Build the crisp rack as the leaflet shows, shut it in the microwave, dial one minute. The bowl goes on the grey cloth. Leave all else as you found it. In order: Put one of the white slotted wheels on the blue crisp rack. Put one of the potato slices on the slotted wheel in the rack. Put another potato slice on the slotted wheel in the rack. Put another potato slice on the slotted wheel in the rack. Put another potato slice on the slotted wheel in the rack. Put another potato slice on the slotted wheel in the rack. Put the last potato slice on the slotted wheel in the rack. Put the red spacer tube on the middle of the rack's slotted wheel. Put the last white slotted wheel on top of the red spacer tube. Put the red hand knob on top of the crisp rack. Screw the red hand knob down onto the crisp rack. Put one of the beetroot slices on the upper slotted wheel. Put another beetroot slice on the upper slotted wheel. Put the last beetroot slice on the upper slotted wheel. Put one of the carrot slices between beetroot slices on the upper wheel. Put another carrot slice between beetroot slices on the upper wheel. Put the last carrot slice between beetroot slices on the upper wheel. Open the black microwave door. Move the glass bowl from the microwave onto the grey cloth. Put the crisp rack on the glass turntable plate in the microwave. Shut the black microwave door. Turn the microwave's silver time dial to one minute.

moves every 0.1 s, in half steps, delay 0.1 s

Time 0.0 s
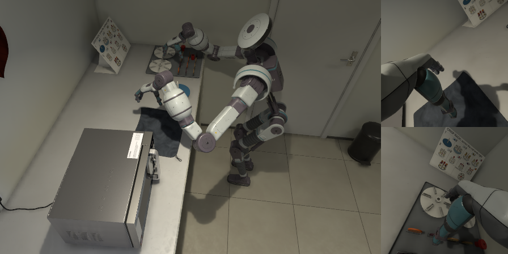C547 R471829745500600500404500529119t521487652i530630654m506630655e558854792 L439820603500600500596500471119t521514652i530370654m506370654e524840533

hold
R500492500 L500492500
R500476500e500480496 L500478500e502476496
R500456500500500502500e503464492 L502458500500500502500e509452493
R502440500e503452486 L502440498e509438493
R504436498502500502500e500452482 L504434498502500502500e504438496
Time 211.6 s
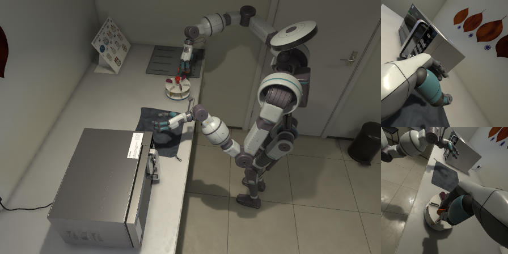C547 R498817680500600501465501406000t521547653i534566655m509567654e601756757 L456813554410526536538500593056t521480653i534404654m509404654e592885542

R496526437500472500500e452518469
R499550455500480500500e464528478
R500548478
R501542493
R501522502
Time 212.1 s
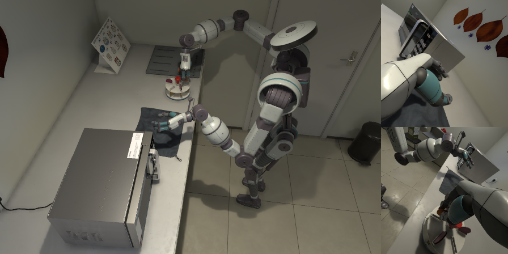C547 R498826668500600500483500402000t521547653i534566655m509567654e593761752 L456814554411526536538500593056t521480653i534404654m509404654e592885542

R501508502
hold
hold
hold
R499504498
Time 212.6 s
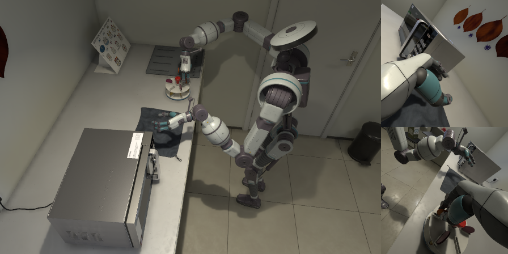C547 R498828668500600500483500402000t521547653i534566655m509567654e593762752 L456813554410526536538500593056t521480653i534404654m509404654e592885542

R499510498
R501512497
R499512498i498492497
R499512498
R499512498
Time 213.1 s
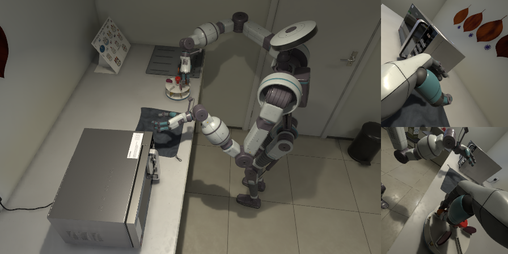C547 R497830667500600500482500402000t521547653i534566655m509567654e593763752 L456813554410526536538500593056t521480653i534404654m509404654e591885542

R499512498
R500512500
R500510500
hold
hold
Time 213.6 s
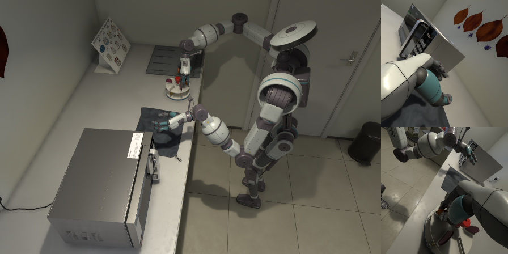C547 R497833667500600500482500402000t521547653i534566655m509567654e593765752 L456813554411526536538500593056t521480653i534404654m509404654e592885542

hold
Rt501506498i499496499m500498499
Rt500501500i500499500m500499500
Rt500499500i500501500m500501500
hold
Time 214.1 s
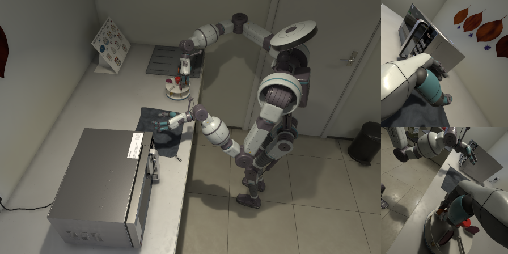C547 R497833667500600500482500402001t521545654i535567655m509568654e593765752 L456813554410526536538500593056t521480653i534404654m509404654e592885542

Rt500499500i500501500m500501500
Ri500501500m500502500
Rt500495500i500506500m500505500
Rt500491500i499511500m500508500
Rt500489500i499513500m500511500
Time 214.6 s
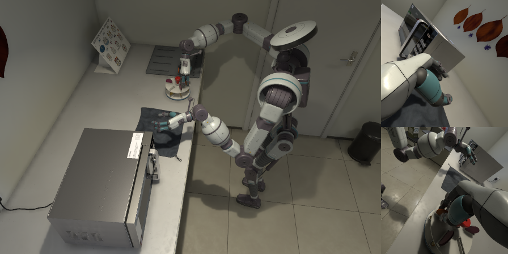C547 R497833667500600500482500402011t521541653i535572655m509573654e593765752 L456813554410526536538500593056t521480653i534404654m509404654e591885542

Rt500491500i499511500m500510500
Rt500496500
hold
hold
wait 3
R500490500e499488498
